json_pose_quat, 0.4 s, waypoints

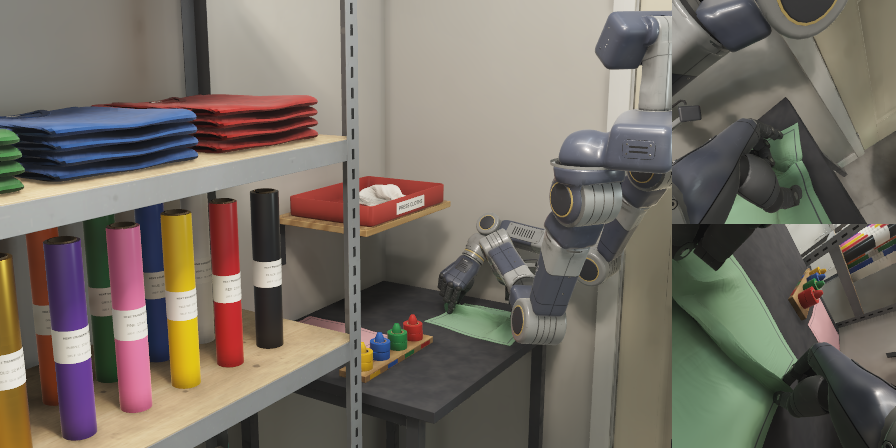R 576 -187 777, 33 0 -95, 0 100 0, 0, tips 14 39 125, 16 53 126, 6 45 63, -10 43 56, -22 42 51. L 372 -177 795, 0 -2 -100, 0 100 -2, 45, tips 15 -15 124, 20 -105 124, 6 -44 75, -10 -40 66, -21 -39 60. Base. Camera -461 1659 1490, 59 -77 -22, -80 -61 -2
{"right": {"position": [0.576, -0.187, 0.777], "rotation": [0.165, -0.001, 0.986, 0.001], "gripper": 0.000, "thumb": [0.014, 0.039, 0.125], "index": [0.016, 0.053, 0.126], "middle": [0.006, 0.045, 0.063], "ring": [-0.010, 0.043, 0.056], "little": [-0.022, 0.042, 0.051]}, "left": {"position": [0.372, -0.177, 0.795], "rotation": [0.000, 0.000, 1.000, -0.009], "gripper": 0.045, "thumb": [0.015, -0.015, 0.124], "index": [0.020, -0.105, 0.124], "middle": [0.006, -0.044, 0.075], "ring": [-0.010, -0.040, 0.066], "little": [-0.021, -0.039, 0.060]}, "base": [0.000, 0.000, 0.000]}

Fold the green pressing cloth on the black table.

{"right": {"thumb": [0.017, 0.059, 0.118], "index": [0.020, 0.033, 0.118], "ring": [-0.011, 0.043, 0.056], "little": [-0.021, 0.042, 0.051]}, "left": {"position": [0.373, -0.173, 0.789], "rotation": [0.000, 0.013, 1.000, -0.014], "gripper": 0.035, "thumb": [0.015, -0.017, 0.124], "index": [0.015, -0.090, 0.125]}}
